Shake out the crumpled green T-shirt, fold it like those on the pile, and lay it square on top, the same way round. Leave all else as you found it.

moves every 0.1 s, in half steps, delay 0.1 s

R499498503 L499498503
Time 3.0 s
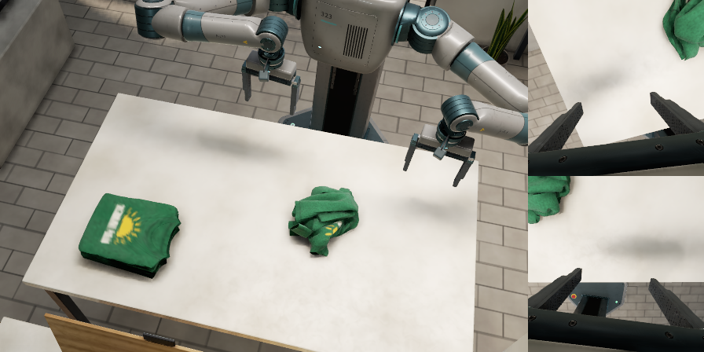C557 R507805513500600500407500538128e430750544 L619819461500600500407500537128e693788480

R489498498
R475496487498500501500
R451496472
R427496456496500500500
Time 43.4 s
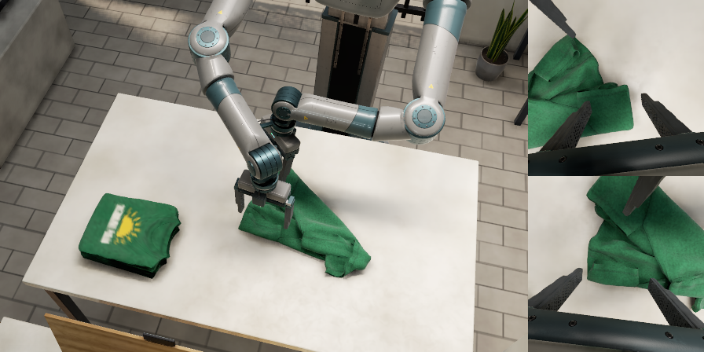C557 R503836437500600500593500462127e469746513 L508836476486598489445501584095e601765467

R503544505 L490544504491498494500
R500546504 L490544506491498494495
R499542506 L492538505491498494500
R500532504 L494530506
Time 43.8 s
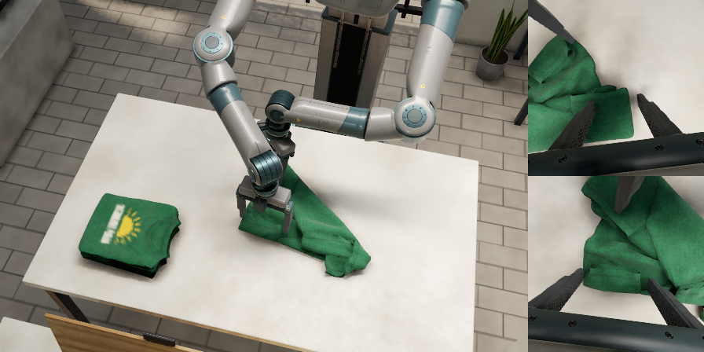C557 R503844437500600500593500462120e471751513 L506843477489598484445507583080e597768470

R502518503 L497516502494500499500
L501506502497500499500
L501500502
hold
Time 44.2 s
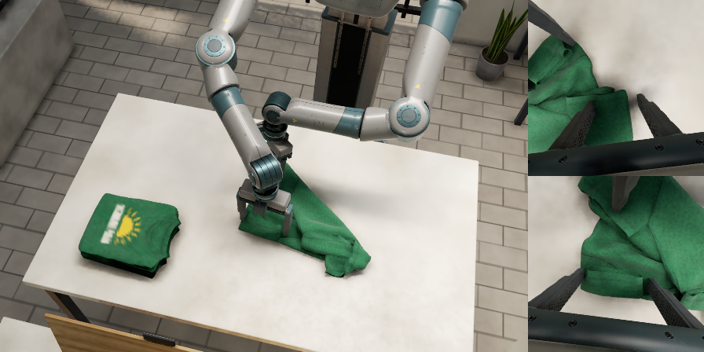C557 R503847437500600500593500462120e473753513 L506846477491598482444510582080e594769471

R501498502
hold
hold
R501498502500500500482 L501498502500500500488
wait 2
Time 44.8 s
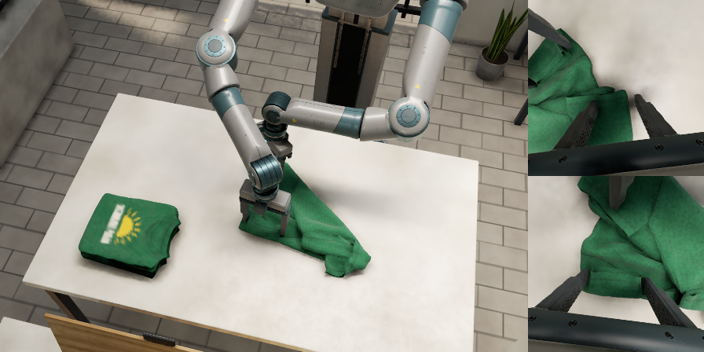C557 R503847437500600500593500462102e473753513 L505847477491598482444510582068e594769472

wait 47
R500498504500500500490 L501498502500500500489
R500498504500500500490
R499498503500500500490
R501498502500500500490
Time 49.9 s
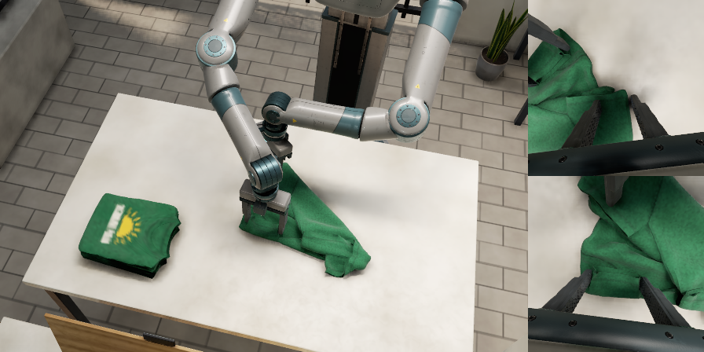C557 R503847437500600500593500462092e473753513 L506847477491598482444510583057e594769472

R501496502500500500490
hold
R501496502500500500490 L501498502500500500488
R499498503500500500490
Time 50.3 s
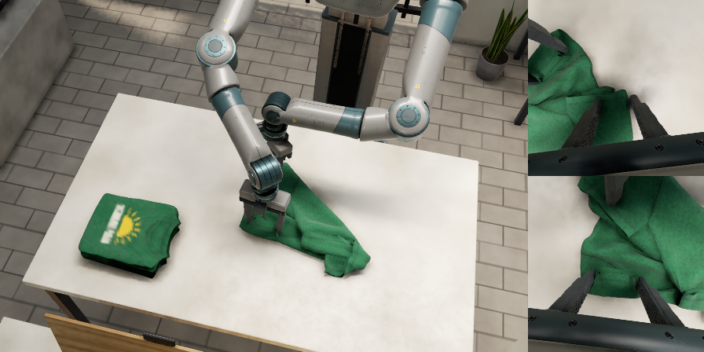C557 R503847437500600500593500462081e473753513 L505847477491598482444510583057e594769471

R501498502500500500495
R502498503
R502498503500500500490 L501498502498500501490
R500498504500500500490
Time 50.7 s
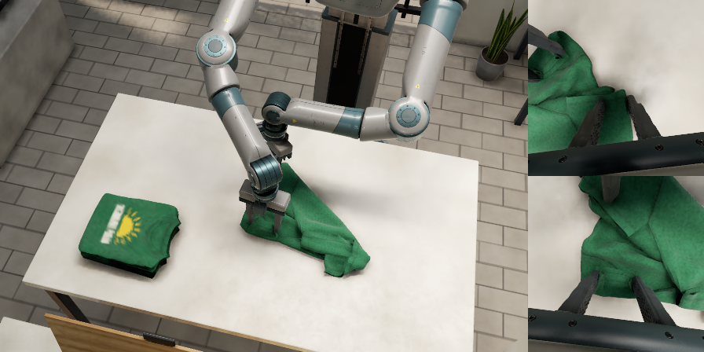C557 R503847437500600500593500462066e473754513 L505847477491598482444510583045e594769471

R499498503500500500492 L501498502500500500497
hold
R501498502498500501490 L501498502500500500490
R502498503498500501490
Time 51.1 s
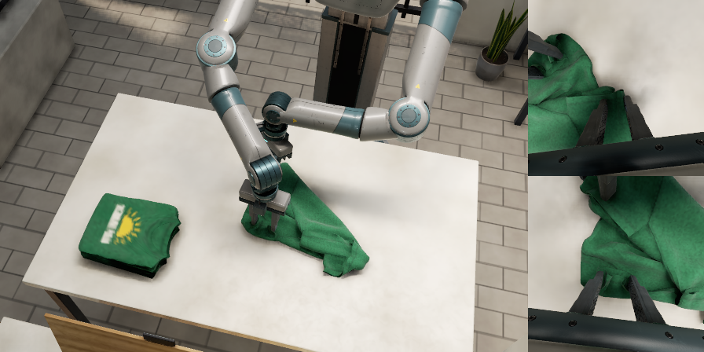C557 R503847437500600500593500462048e473754513 L506846477491598482444510582032e594769471

R502496503500500500494e507494496
R499496503
hold
R501498502
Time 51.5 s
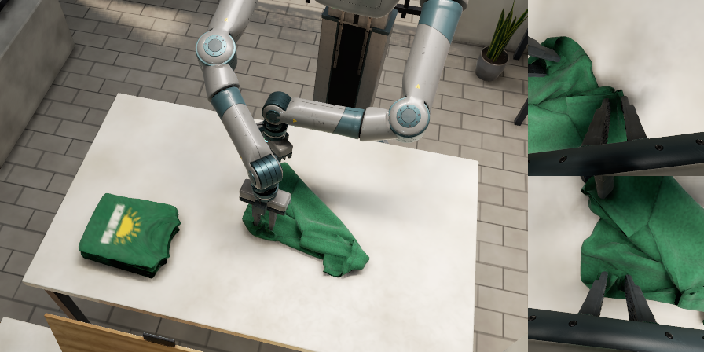C557 R503847437500600500593500462032e473753513 L506847477491598482444510582022e594770471

hold
hold
R501498502500500500490 L501498502500500500490
R501498502500500500490
R502498503500500500490 L501498502500500500493
